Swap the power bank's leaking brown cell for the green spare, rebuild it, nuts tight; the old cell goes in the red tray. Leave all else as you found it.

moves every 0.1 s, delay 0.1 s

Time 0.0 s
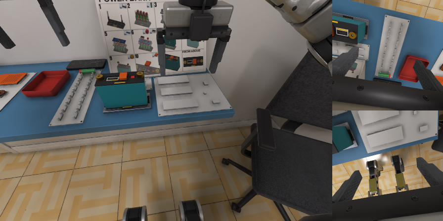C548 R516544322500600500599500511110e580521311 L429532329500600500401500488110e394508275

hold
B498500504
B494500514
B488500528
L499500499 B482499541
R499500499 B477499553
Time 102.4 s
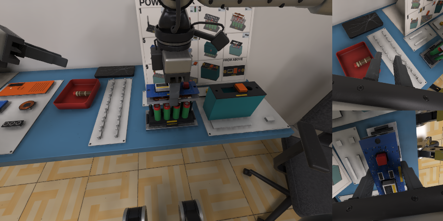C548 R507560317500600500512500401050e578505307 L438541329545568558579500439025e375524240

R500505500
R500506500
R500506500
R500505500
R500505500
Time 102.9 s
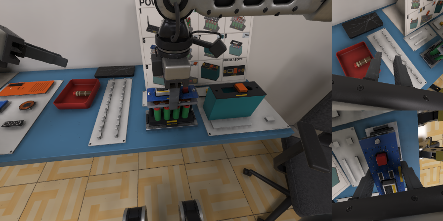C548 R507563317500600500512500401050e578506308 L438541329545568558579500439025e375524240

R500505500
R500505500
R500506500
R500506500
R500505500
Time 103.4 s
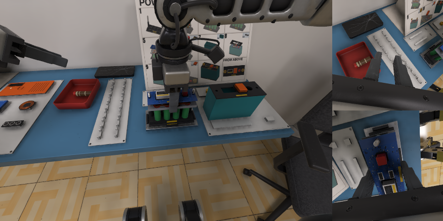C548 R507566317500600500512500401050e578508309 L438541329545568558579500439025e375524240

hold
hold
R500501500499500500520
R500498500
R500489500
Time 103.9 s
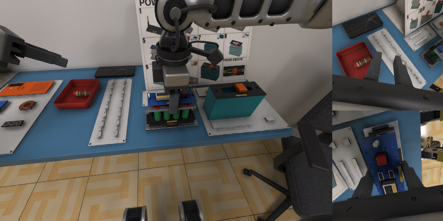C548 R507566317500600499512499401070e578508309 L438541329545568558579500439025e375524240

R501477500
R506466501e505482492
R515463502
R531474504
R547489506
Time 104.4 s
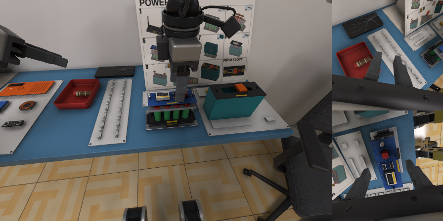C548 R511552317499600500512500401070e581502306 L438541329545568558579500439025e375524240

R558498507
R562500508
R560502508500500499500
R554502507e536511473
R541502505
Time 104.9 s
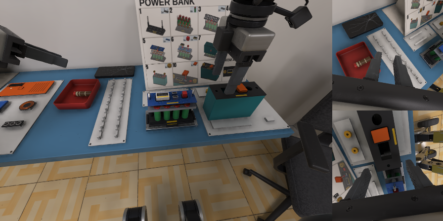C548 R544551322499600500512500401070e608509291 L438541329545568558579500439025e375524240

R527501504
R513501502
hold
hold
hold
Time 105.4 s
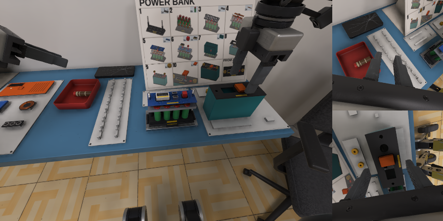C548 R551552323500600500512500401070e613511287 L438541329545568558579500439025e375524240

R500508500
R499516500
R500521500
R500520500
R500518500
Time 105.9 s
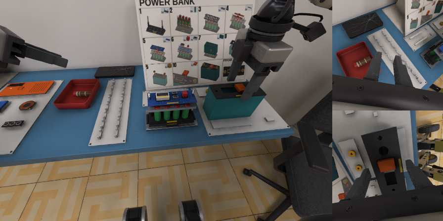C548 R551560323500600500512500401070e613514288 L438541329545568558579500439025e375524240

R500514500
R500508500
hold
hold
R500500500500500500460
R500500500500500500460
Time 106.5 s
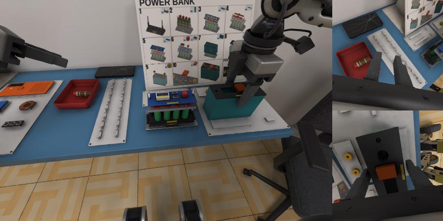C548 R551563323500600500512500401070e614515288 L438541329545568558579500439025e375524240

R500500500500500500460
R500500500500500500490
R500499500500500500490
R500494500500500500490
R500485500
R500473500
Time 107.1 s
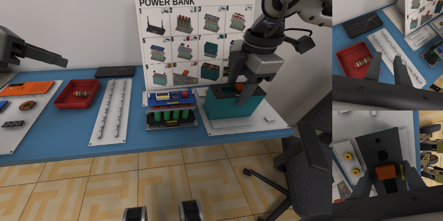C548 R551562323500600500512500401057e614514288 L438541329545568558579500439025e375524240

R499462500e495483499
R498452500
R495446499
R483452498
R469465496
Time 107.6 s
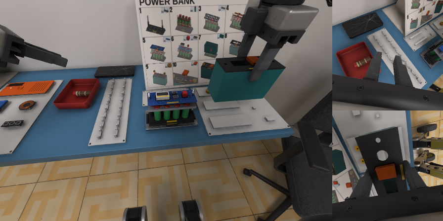C548 R550538322500600500512500401057e608504289 L438541329545568558579500439025e375524240

R454481494e467477517
R444493493e461479519
R440499493e457483520
R441500493e455487518
R447501493e458489513
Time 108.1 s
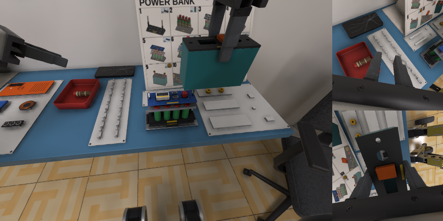C548 R523531319501600500512499401057e586494299 L438541329545568558579500439025e375524240

R456504494
R473508497
R487512499
R496509500
hold
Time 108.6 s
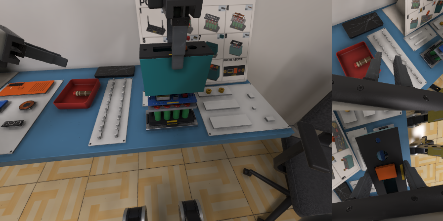C548 R506535317500600500512500401057e576493302 L438541329545568558579500439025e375524240

hold
hold
R500504501499500499500
R499509501498500499500
R499513502496500498500
R499515503496500498500
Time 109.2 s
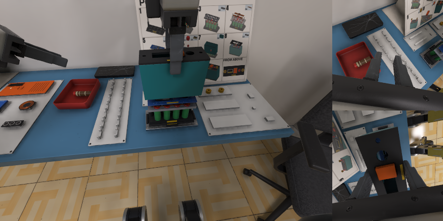C548 R506538317501600498512498401057e575494304 L438541329545568558579500439025e375524240

R499516502
R499514501
R499511500500500500500
R500508500
R501505499
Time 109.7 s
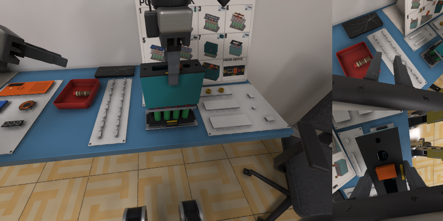C548 R506545318503600495512494401057e574498305 L438541329545568558579500439025e375524240

R502502499
R501502499
R501503499
R501504498502500501500
R501503498504500502500
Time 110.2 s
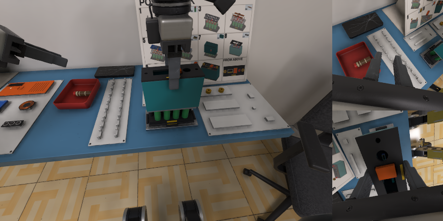C548 R506547317503600495512495401057e576498305 L438541329545568558579500439025e375524240

hold
R500500499
hold
R500500500
R500501500
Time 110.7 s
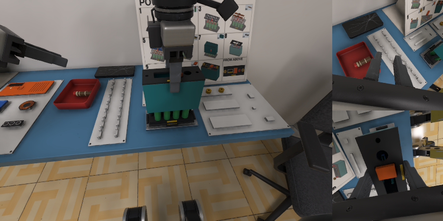C548 R506548317501600498512498401057e577498305 L438541329545568558579500439025e375524240

R500508500501500500500
R500515500502500501500
R500519500
R500520500
R500517500e501504502
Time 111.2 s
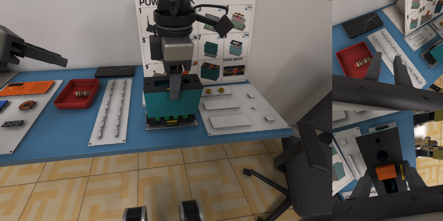C548 R506556317500600500512500401057e578502306 L438541329545568558579500439025e375524240

R500512500
R500508500
R500507500
R500504500
hold
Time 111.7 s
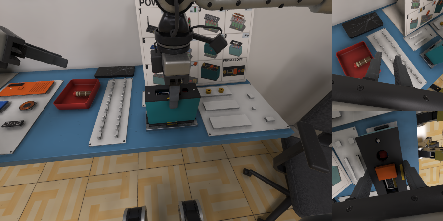C548 R506561317500600500512500401057e578503307 L438541329545568558579500439025e375524240

hold
R500501500
R500503500
R500505500
R500504500
R500502499
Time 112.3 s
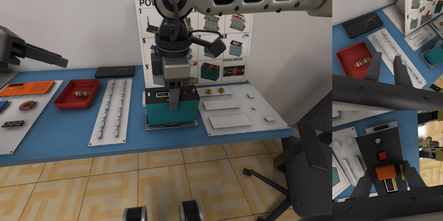C548 R506562317500600500512500401057e578504307 L438541329545568558579500439025e375524240

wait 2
R500502500500500500514
R500498500500499500513
R500487500500497500500
R501475501500495500500
R508471506500493500500
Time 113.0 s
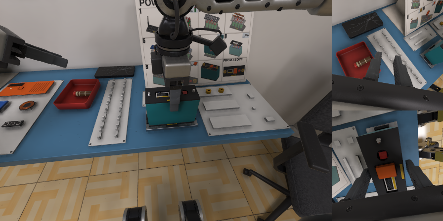C548 R507559317500600500515500401070e578502307 L438541329545568558579500439025e375524240

R516473513500491500500
R529483525500488500500
R540495534500486500500
R547502539500486500500
R548505539500486500500e525512492
